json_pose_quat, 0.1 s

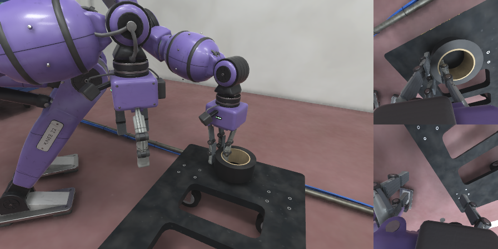R 300 -285 285, 0 0 -100, 0 -100 0, 128. L 545 -231 179, 0 0 -100, 54 -84 0, 16. Camera 253 -706 555, 31 83 -45, 94 -34 3
{"right": {"position": [0.300, -0.285, 0.285], "rotation": [0.000, 1.000, 0.000, 0.000], "gripper": 0.128}, "left": {"position": [0.545, -0.231, 0.179], "rotation": [0.001, -0.960, -0.281, 0.001], "gripper": 0.016}}

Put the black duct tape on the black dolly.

{"right": {"position": [0.299, -0.285, 0.285]}, "left": {"position": [0.546, -0.230, 0.173], "rotation": [-0.003, -0.960, -0.281, -0.002], "gripper": 0.000}}
